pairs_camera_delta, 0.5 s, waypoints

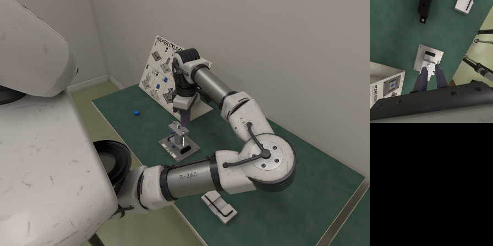R 3 -7 760, -1 75 66, -34 62 -71, 20. Base. Camera 669, 1 -75 -66

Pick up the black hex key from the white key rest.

position x=+25 y=+32 z=-35 rotation rx=+0.1 ry=-24.1 rz=-21.4 | base forward=+0 left=+0 turn_left=+0.0
